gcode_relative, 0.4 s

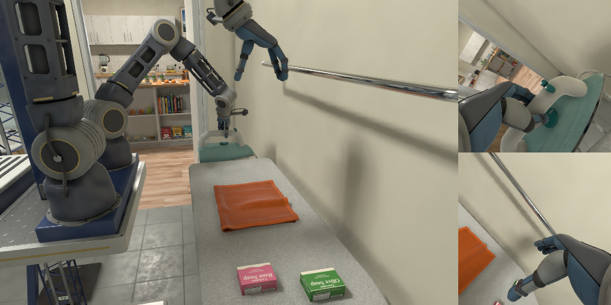R 627 -148 1296, 0 0 -100, 100 0 0, 81, tips 13 -10 103, 18 89 104, 3 90 105, -11 90 102. L 643 431 980, 0 0 -100, -2 -100 0, 16, tips 13 -24 104, 17 -53 105, 3 -52 105, -11 -53 102. Camera 449 -755 1355, 16 92 -36, 98 -18 -1

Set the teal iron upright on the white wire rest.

T2 G91 G1 X-0.2 Y0.0 Z-6.7 A0.0 B0.0 C0.0 S0.6
T2 M100 (thumb) -1.0 6.2 3.7
T2 M100 (index) 0.6 -2.4 1.4
T2 M100 (middle) 0.1 -1.2 0.1
T2 M100 (ring) -0.9 -0.2 0.5
